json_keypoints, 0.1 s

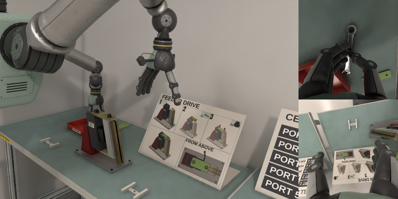R 405 -371 366, 0 0 -100, 0 100 0, 126, tips 0 -75 145, 23 74 147, 0 74 147, -23 74 147. L 652 333 24, 1 1 -100, 91 -41 0, 0, tips 0 8 145, 23 -5 146, 0 -7 147, -23 -6 146. Base. Camera -239 -937 598, 70 66 -28, 70 -71 6
{"right": {"points": [405.7, -371.6, 486.3, 405.4, -444.5, 366.2, 405.5, -298.4, 366.4], "thumb": [0.0, -75.3, 145.1], "index": [23.0, 73.6, 146.7], "middle": [0.0, 73.6, 146.7], "ring": [-23.0, 73.6, 146.7]}, "left": {"points": [650.9, 332.0, 144.1, 660.7, 328.6, 24.2, 642.5, 336.7, 24.1], "thumb": [0.0, 8.4, 144.8], "index": [23.0, -4.8, 146.3], "middle": [0.0, -6.8, 147.1], "ring": [-23.0, -6.2, 146.3]}, "base": [0.0, 0.0, 0.000]}

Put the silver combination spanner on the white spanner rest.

{"right": {"points": [405.7, -371.6, 486.2, 405.4, -444.5, 366.1, 405.4, -298.4, 366.3]}, "left": {"points": [651.3, 331.8, 143.2, 661.1, 328.4, 23.2, 642.9, 336.6, 23.2], "thumb": [0.0, 1.4, 141.8], "index": [23.0, -0.8, 145.3], "middle": [0.0, -1.8, 145.1], "ring": [-23.0, -3.2, 145.3]}, "base": [-0.1, 0.0, 0.000]}
